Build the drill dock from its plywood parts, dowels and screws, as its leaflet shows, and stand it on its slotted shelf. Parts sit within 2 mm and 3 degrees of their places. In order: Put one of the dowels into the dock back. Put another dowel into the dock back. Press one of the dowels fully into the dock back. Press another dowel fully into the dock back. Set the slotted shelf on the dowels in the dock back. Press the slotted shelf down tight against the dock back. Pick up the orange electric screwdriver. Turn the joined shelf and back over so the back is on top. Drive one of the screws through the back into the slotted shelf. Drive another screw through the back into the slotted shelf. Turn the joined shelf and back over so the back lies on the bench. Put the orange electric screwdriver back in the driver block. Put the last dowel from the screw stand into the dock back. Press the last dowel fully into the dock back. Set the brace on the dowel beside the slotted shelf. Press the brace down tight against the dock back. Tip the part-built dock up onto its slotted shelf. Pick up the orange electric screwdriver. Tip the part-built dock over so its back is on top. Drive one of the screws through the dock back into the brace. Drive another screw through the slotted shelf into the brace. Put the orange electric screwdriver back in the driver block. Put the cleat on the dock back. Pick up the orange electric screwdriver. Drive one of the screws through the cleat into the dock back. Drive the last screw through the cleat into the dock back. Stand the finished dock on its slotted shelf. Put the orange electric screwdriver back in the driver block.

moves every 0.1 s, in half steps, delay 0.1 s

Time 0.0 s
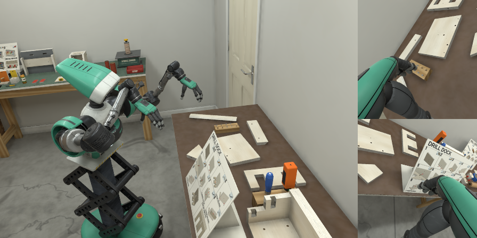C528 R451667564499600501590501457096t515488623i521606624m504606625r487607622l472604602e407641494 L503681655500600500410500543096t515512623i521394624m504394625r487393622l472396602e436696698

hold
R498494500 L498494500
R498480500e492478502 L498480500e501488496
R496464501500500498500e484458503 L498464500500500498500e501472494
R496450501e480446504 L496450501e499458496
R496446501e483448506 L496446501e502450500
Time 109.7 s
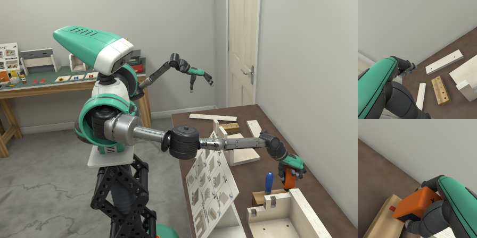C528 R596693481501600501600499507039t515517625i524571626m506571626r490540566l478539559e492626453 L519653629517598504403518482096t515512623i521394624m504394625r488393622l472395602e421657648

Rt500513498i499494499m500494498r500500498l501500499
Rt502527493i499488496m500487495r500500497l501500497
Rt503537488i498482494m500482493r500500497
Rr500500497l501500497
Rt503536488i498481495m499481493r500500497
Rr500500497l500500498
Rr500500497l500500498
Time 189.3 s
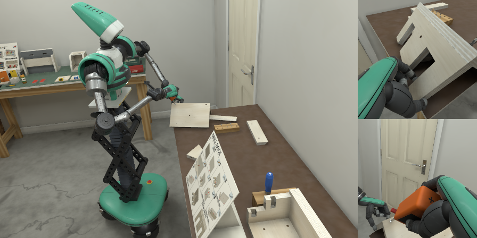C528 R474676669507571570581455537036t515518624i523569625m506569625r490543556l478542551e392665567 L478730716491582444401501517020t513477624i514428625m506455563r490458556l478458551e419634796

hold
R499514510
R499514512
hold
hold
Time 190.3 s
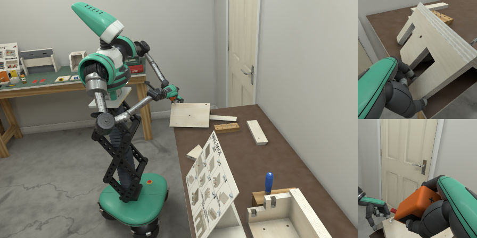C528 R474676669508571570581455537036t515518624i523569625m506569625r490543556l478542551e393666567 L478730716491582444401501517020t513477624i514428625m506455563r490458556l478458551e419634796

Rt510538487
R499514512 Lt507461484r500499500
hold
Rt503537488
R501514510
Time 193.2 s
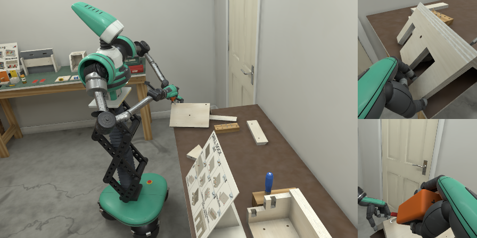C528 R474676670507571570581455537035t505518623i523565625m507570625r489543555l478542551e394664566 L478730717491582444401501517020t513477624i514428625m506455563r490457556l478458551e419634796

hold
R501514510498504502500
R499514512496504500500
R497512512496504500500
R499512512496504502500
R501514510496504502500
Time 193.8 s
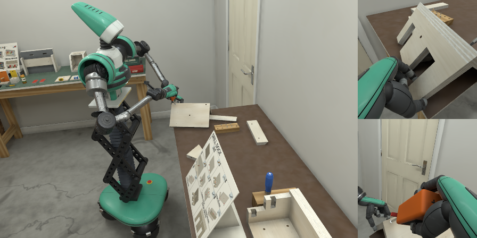C528 R474676670508572569581454537035t505518623i523565625m507570625r489543555l478542551e394664567 L478730717491582444401501517020t513477624i514428625m506455563r490457556l478458551e419634796

R501516510
R501518510
R501518510
hold
Lt508460484
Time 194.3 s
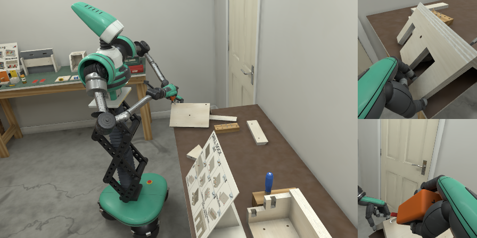C528 R473676671509572569581454538035t505518623i523565624m508570625r489543555l478542551e394665567 L478730717491583444401501517020t513477624i514428625m506455563r490457556l478458551e419634796

hold
hold
hold
R501520510
hold
hold
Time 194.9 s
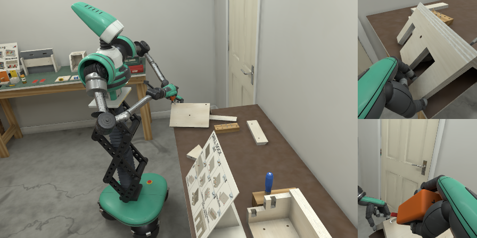C528 R473676671509572569581454538035t505518623i523565624m508570625r489543555l478542551e394665567 L478730717491583444401501517020t513477624i514428625m506455563r490457556l478458551e419634796

R503520512
hold
hold
hold
hold
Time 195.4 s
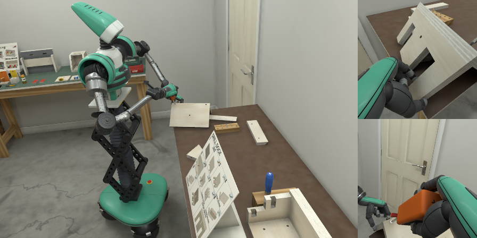C528 R473676671509572569580454538035t504518623i523565624m508570625r489544555l478542551e394665567 L478730717491583444401501517020t513477624i514428625m506455563r490457556l478458551e419634796

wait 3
R503518510
hold
R503518508
hold
hold
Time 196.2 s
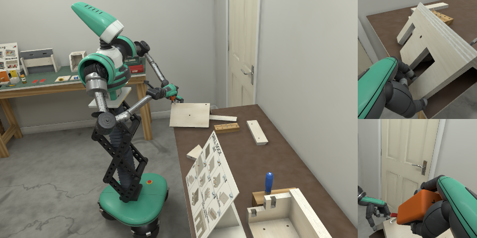C528 R474676671509572569580454538035t504518623i523565624m508570625r489544555l478542551e394665567 L478730717491583444401501517020t514477624i514428625m506455563r490457556l478458551e419634796

R501518510
hold
hold
hold
hold
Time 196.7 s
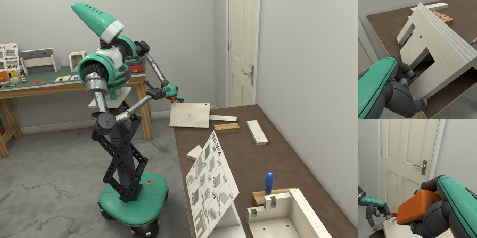C528 R473676671509572569580454538035t504518623i523565624m508570625r489543555l478542551e394665567 L478730717491583444401501517020t513477624i514428625m506455563r490457556l478458551e419634796

hold
hold
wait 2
R500508500
R499498492
R499486486
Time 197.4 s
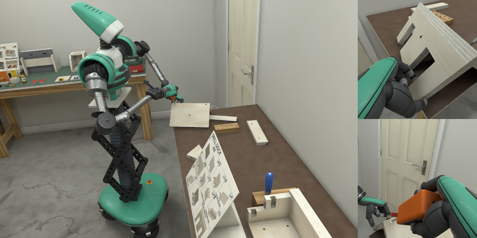C528 R473676670509572568581455538035t505518623i523565625m508570625r489543556l478542551e393665567 L478730717491582444401501517020t514477624i514428625m506455563r490457556l478458551e419634796

R496474476t509538489
R496458460
R503448451498504502500
R544464460488508505500t505538489i499484495m499483494
R586490474479514510500
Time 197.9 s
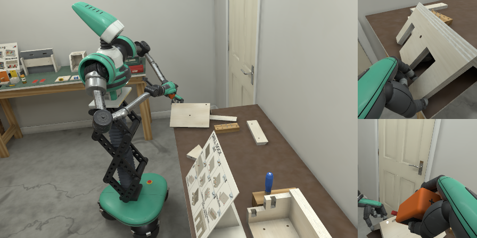C528 R473668663509573567582456536035t509517624i523567625m507569625r490543555l478542551e392658561 L478730716491582444402501517020t515477624i515428625m506455563r490457556l478458551e419634796

R609504485475518512500
R613508489473518511500
R611510489473518511500
R609508485473518511500
R611508485473518511500t506537489m499482493
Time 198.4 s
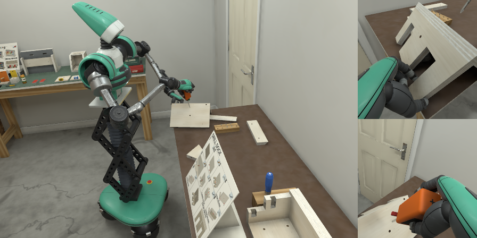C528 R500669658509587549591473532035t507518624i524566625m507570626r490543555l478542551e413659571 L478730716490582444402501518021t516477624i515428625m506455563r490457556l478458551e419634796

R613510487473518509500
R611510489473520509500
R611510489473520511500
R613510487473518511500e577448589
R609514487473518509500e570436596
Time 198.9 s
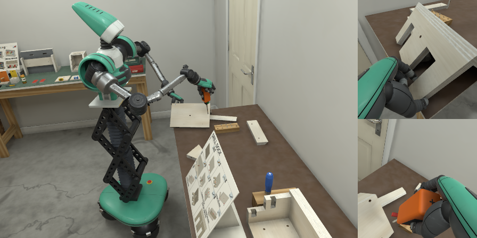C528 R530672654505597526597490521035t505518623i524566625m507570626r490543555l478542551e436649588 L478730716491582444402501517021t516477624i515428625m506455563r490457556l478458551e420634796

R592526491475516506500e555430589
R571534491480512504500e540436585
R539538492488506501500e520470556
R514534495e504498524
R502522496
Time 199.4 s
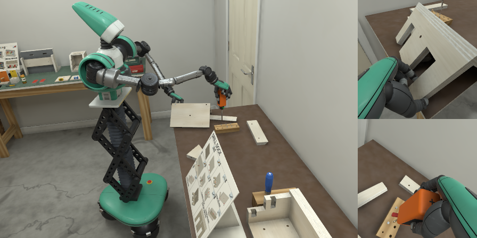C528 R551681652499600508599500511035t504519623i524566625m507570626r490543555l478542551e449634611 L478730716491582444402501517021t516477624i515428625m506455563r490457556l478458551e420634796

hold
hold
hold
R496502502504502500500
R492506503506502499500 Lt504460483
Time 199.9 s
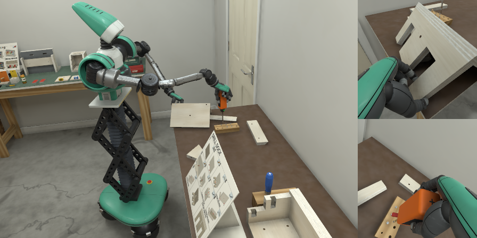C528 R551684651500600507599499511035t504519623i524566625m507570626r490543555l478542551e449635612 L478730716491582444402501517021t516477624i515428625m506455563r490457556l478458551e419634796

R492506501508500501500
R492504501
R494502503504500502500
hold
R500496500
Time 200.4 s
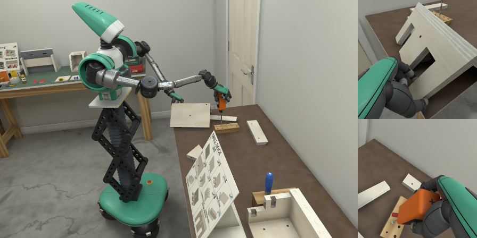C528 R550686652499599512600500510035t504519623i524566625m507570626r490543555l478542551e448637609 L478730716491582444402501517020t515477624i515428625m506455563r490457556l478458551e419634796

hold
hold
R498500500
R498504500
R498506500
R500506500
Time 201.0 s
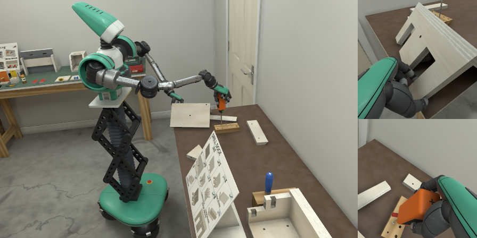C528 R550686652499599513600500510035t504519623i524566625m507570626r490543555l478542551e448638610 L478730716491582444402501517020t515477624i515428625m506455563r490457556l478458551e420634796

hold
hold
R498502500
hold
hold
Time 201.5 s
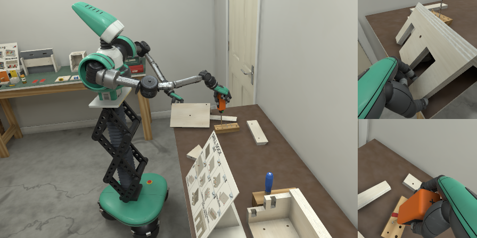C528 R550687652499599513600500510034t504519623i524566625m507570626r490543555l478542551e448638610 L478730716491582444402501517020t515477624i515428625m506455563r490457556l478458551e420634796

hold
R500502500
hold
R500502498
hold
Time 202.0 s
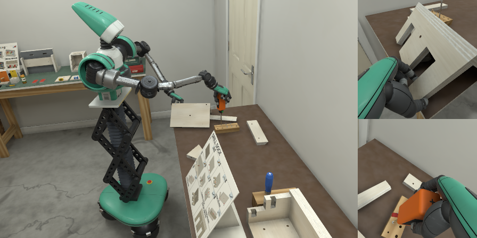C528 R550687652499599513600500510034t504519623i524566625m507570626r490543555l478542551e448638610 L478730716491582444402501517020t515477624i515428625m506455563r490457556l478458551e420634796

hold
R500502500t510536490
Lt503461484i507543480
hold
hold
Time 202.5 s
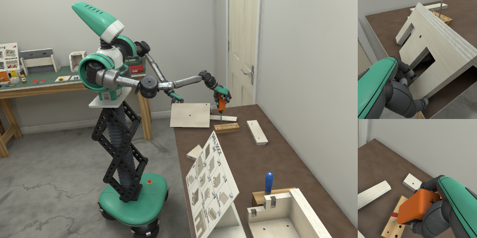C528 R550687652499599513600500510035t505518623i524566625m507570626r490543555l478542551e448638610 L478730716491582444402501517020t515477624i515428625m506455563r490457556l478458551e420634796

R500488500
R500472500
R502454500
R500448500
R498452500
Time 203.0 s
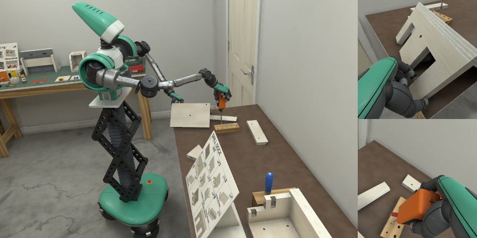C528 R550682652499599513600500510035t505518623i524566625m507570626r490543555l478542551e448636609 L478730716491582444401500517020t515477624i516428626m506455563r490457556l478458551e420634796

R498460500
R500474502
hold
hold
hold
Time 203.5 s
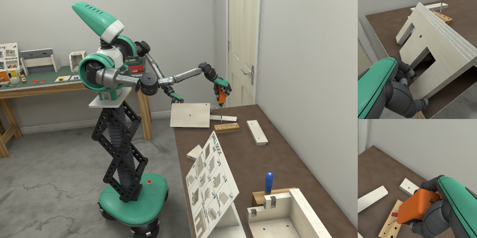C528 R550674652499599513600500510035t505518623i524566625m507570626r490543555l478542551e449633608 L478730716491582444401500517020t515477624i516428626m506455563r490457556l478458551e420634796

hold
R498496500
R496496500
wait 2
Rt508536489i497484494
hold
Lt502469489i504534487
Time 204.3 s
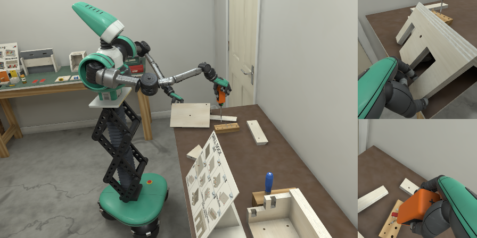C528 R550674652499599513599500510035t505518623i524566625m507570626r490543555l478542551e449633607 L478730716491582444401500517020t515477624i516428626m506455563r490457556l478458551e420634796

Lt500489498i501512498
Lt499500500i499499500
Lt497501500i496499500
Lt499501500i499498500
Lt499501500i499498500
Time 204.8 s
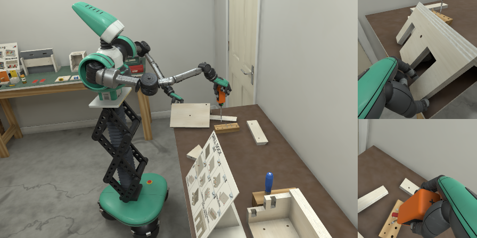C528 R550674652499599513599500510035t505518623i523566625m507570626r490543555l478542551e449633607 L478730716491582444401501517025t516480625i516426626m506455563r490457556l478458551e420634796

Lt499506499i499495499m500500502r500501501l500501501
Lt499512499i499490499m500501506r500502504
Lt500513500i500487500m500500506l500501504
Li500492500m500500506r500501507
Lt500503500m500500505l501501506
Lm500501504r500500504
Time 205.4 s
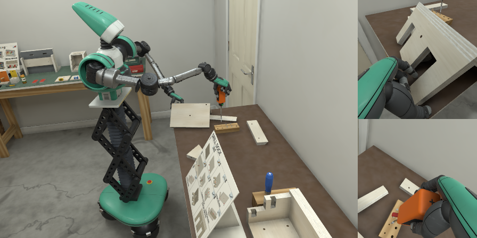C528 R550674652499599513599500510035t505518623i523566625m507570626r490543555l478542551e449633607 L478730716491582444402501517044t515493624i515413626m506456570r490459561l478460554e420634796

Lr500500502l501501504
Lm500500501r500500502
L500496502m500500501
L501484510
L502470520
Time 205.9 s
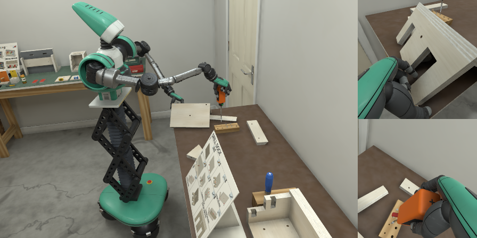C528 R550674652499599513599500510035t505518623i523566625m507570626r490543555l478542551e449633607 L478730716490582444402500517044t515494624i515412625m506456574r490460566l479461560e419634796

L502466524
L502470518
L501482510
Rt507536490
hold
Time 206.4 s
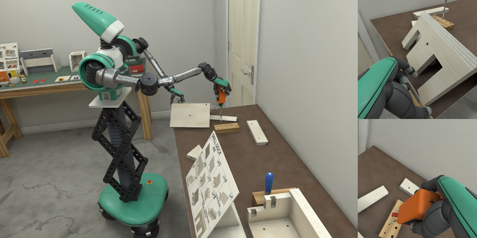C528 R550674652499599513599500510035t504518623i523566625m507570626r490543555l478542551e449633607 L479723721491582444402501517044t515494624i515412625m506457574r490460566l479461560e416628798

hold
L522500496
L545500492
L565498488
L579498486
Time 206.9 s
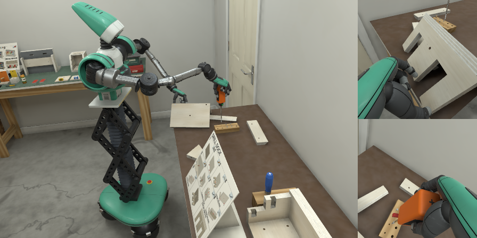C528 R549674652499599513599500510034t503518623i523566625m507570626r490543555l478542551e449633607 L485723719490582444402501517044t515494624i515412625m506457574r490460566l479461560e420629797

L585500486
L585500484500502500500
Rt510536490i498485495 L585498486e549518465
L585498486e545522464
L585500486e544524460
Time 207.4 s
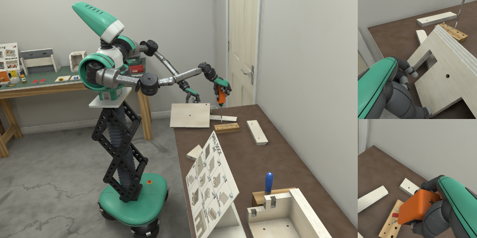C528 R550674652499599513599500510035t504518623i523566625m507570626r490543555l478542551e449633607 L509723716489582444402500519044t515494624i515412625m506457574r490460566l479461560e435632788

L585498484e542524456
L583498484502500500500
L575500487
L553506487
L529510487
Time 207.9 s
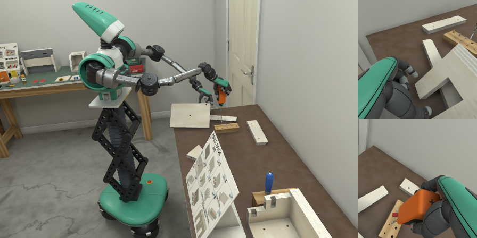C528 R550674652499599513599500510035t504518623i523566625m507570626r490543555l478542551e449633607 L530724712489582444402499519044t515494624i515412625m506457574r490460566l479461560e447639776

L511508491500500498500
L502502498
hold
hold
L497510492500496500500
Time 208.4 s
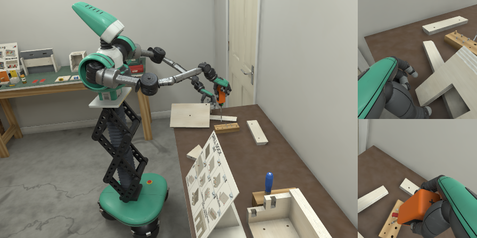C528 R550674652499599513599500510035t504518623i523566625m507570626r490543555l478542551e449633607 L533725710489582444402500519044t515494624i515412625m506457574r490460566l479461560e449642772

L494522484500494500500
L492524483
L495520486
L497510492
hold
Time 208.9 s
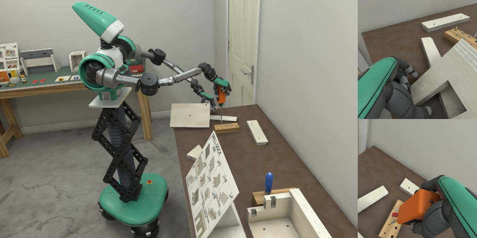C528 R550674652499599513599500510035t504518623i523566625m507570626r490543555l478542551e449633607 L532730707490582444401500517044t515494624i515412625m506457574r490460566l479461560e450645770

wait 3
Lt500494500i500505500
hold
Li500505500
Lt500496500i500505500
Li500505500
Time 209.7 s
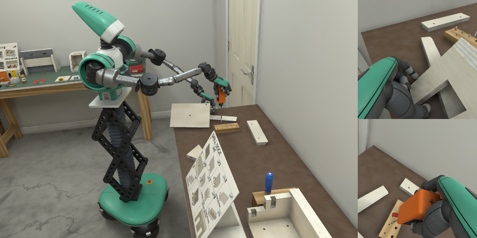C528 R550674652499599513599500510035t504518623i523566625m507570626r490543555l478542551e449633607 L532730707491582444401500517036t515488624i515417625m506457574r490460566l479461560e450645769

Lt500496500i500505500
Lt500497500i499505500
Lt500496500i499505500
Lt500496500i500505500
Lt500496500i500505500
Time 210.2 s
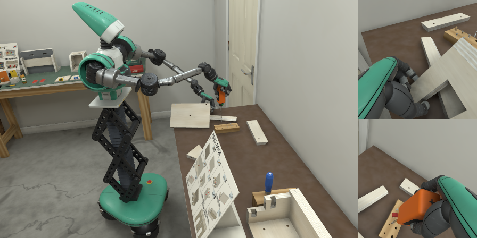C528 R550674652499599513599500510035t504518623i523566625m507570626r490543555l478542551e449633607 L532730707491582444401500517028t515483624i515425625m506457574r490460566l479461560e450645769

Lt500496500i501500500
L498500498t500496500
Lt501494499i501509498
Lt502479495i503525493m500500497r500500497l500499498
Lt503466488i505538485l501500497
Lt504461485i506541482m500500497r500500497l501500497
Lt504461484m500500497r500500497l501500497
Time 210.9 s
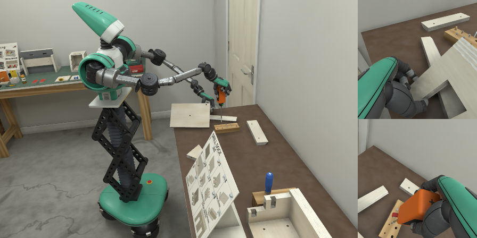C528 R550674652499599513599500510035t504518623i523566625m507570626r490543555l478542551e449633607 L532730707491582444401500517021t515478624i516428625m507456572r490460564l479461558e450645769

Lm500500497r500500497
Lm500500497r500500497l500500498
Li506541482m500500497r500500497l500500498
hold
Lm500500497r500499497l500499498
R498496500
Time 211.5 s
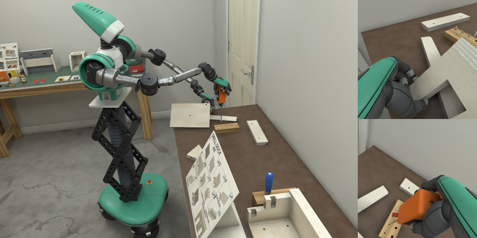C528 R550674652499599513599500510035t504518623i523566625m507570626r490543555l478542551e449633607 L532730707490582444401500517020t515477624i515428625m507456566r490460559l479461553e450645769

R488490497508500499500
R477484492516502496500m499481492 Lm500499498r500499499l500499499
R464480485526502496500
R454476482534502497500
R448472481538502496500 Lr499499499l500499499
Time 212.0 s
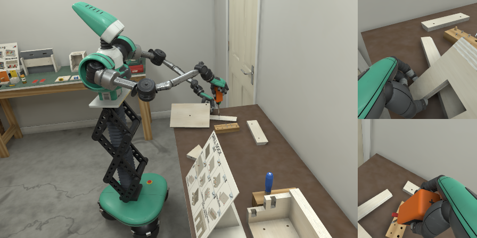C528 R544671651502596526600496508035t504518623i523566625m508570625r490543555l478542551e446637598 L532730707490582444401500517020t515477624i515428625m507455563r490458557l478459551e450645769

R446470483538502496500
R446470483538502496500e446542441
R448470483540504496500
R448470483540504496500
R449474487538502496500
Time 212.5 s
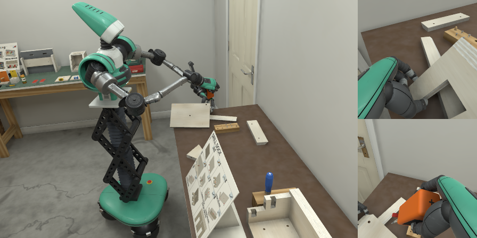C528 R531663647507581558599489502034t504518623i523566625m508570625r490543555l478542551e432648580 L532730707490582444401500517020t515477624i515428625m507455563r490458556l478458551e450645769

R460498504532500497500
R474522523524500498500
R489530531514500499500
R499526526
R501514514
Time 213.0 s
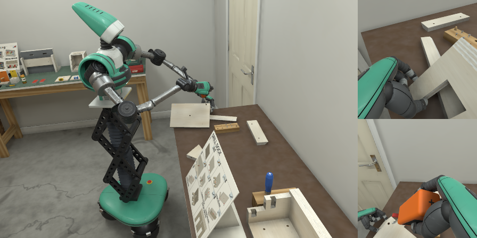C528 R524665650510567574599487499034t503518623i523565625m508570625r490543555l478542551e422656575 L532730707491582444401500517020t515477624i515428625m507455563r490458556l478458551e450645769

R498504504
hold
hold
R501502506
R501504512
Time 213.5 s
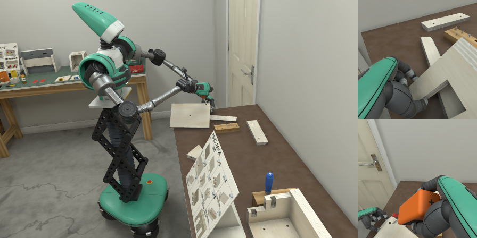C528 R524667651510567574599487499034t503518623i523565625m508570625r490543555l478542551e422657576 L532730707491582444401500517020t515477624i515428625m507455563r490458556l478458551e450645769

R501504514t511536490
R501504510502500500500 Lt506462484r500499500
hold
hold
R498496500
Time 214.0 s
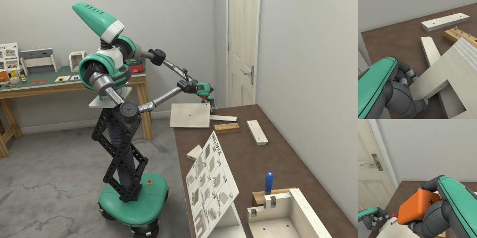C528 R524668654510566574599487499034t504518623i523566625m508570625r490543555l478542551e422657578 L532730707491582444401500517020t515477624i515428625m507455563r490457556l478458550e450645769

hold
R498498500
R498500502
R501504506
R501506508
R501506506t512536490
R498504504
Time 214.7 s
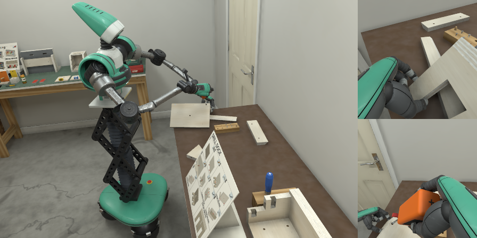C528 R524669655510566574599487499034t504518623i523566625m508570625r490543555l478542551e423658578 L532730707491582444401500517020t515477624i515428625m507455563r490457556l478458550e450645769

R498504504
hold
R500498502
hold
Rt509537489m498482493
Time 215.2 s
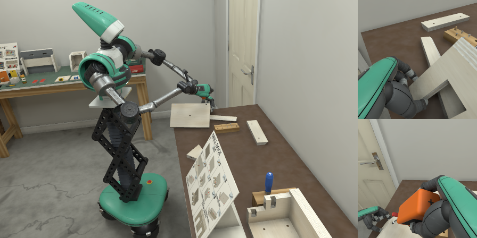C528 R525671656510566574599487499035t505518624i523566625m508570625r490543555l478542551e423658579 L532730707491582444401500517020t515477624i515428625m507455563r490457556l478458550e450645769

R498498500
R498504504
R501510508
R501510510
R501508510
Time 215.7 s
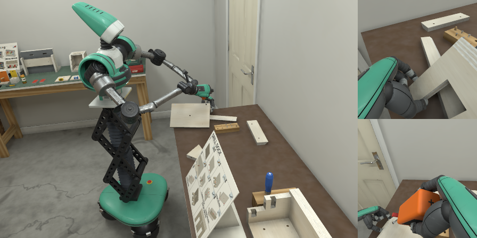C528 R525672657510566574599487499035t504518623i523566625m508570625r490543555l478542551e423659580 L532730707491582444401500517020t515477624i515428625m507455563r490457556l478458550e450645769

R501506508
R499508508
R499510510
R499514512 L500498500500500500500
hold
